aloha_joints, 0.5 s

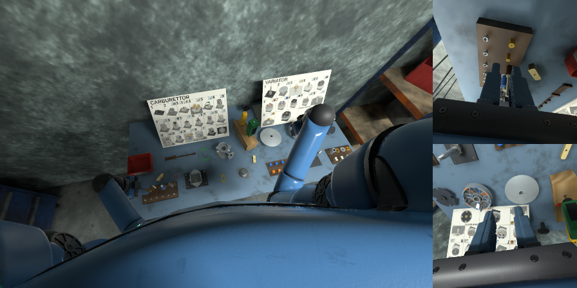R joints 35 3 126 0 -109 -36, 406 -448 288, 27 -20 -94, 2 98 -20, 30. L joints 33 -7 96 19 -102 -121, 338 301 77, -1 -38 -93, 100 0 -1, 18. Torso joints 845. Base. Camera 92 -13 931, 45 -9 -89, -20 -98 0
[0.579, -0.122, 1.683, 0.323, -1.774, -2.112, 0.19, 0.617, 0.051, 2.197, -0.004, -1.907, -0.627, 0.32, 0.845, 0.000, 0.000, 0.000]

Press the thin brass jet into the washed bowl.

[0.579, -0.118, 1.645, 0.322, -1.742, -2.121, 0.19, 0.617, 0.051, 2.197, -0.004, -1.907, -0.627, 0.32, 0.845, 0.000, 0.000, 0.000]
